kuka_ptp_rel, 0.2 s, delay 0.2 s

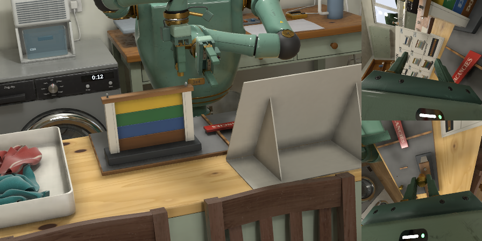R joints 111 10 -94 54 -119 120 -96, 592 -84 1109, -1 0 -100, 99 17 -1, 25. L joints 73 11 -86 117 59 -154 63, 505 21 1057, 94 16 -31, -31 -5 -95, 69. Torso joints 328. Camera 2184 -195 1550, -93 6 -35, 9 99 -7

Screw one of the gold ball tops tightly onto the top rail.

R: PTP_REL {A1 -0.46, A2 -0.32, A3 0.00, A4 -0.39, A5 -0.06, A6 -0.47, A7 0.15}
R: GRIP(0.0)
L: PTP_REL {A1 -0.04, A2 0.01, A3 0.03, A4 0.05, A5 0.01, A6 -0.08, A7 0.02}
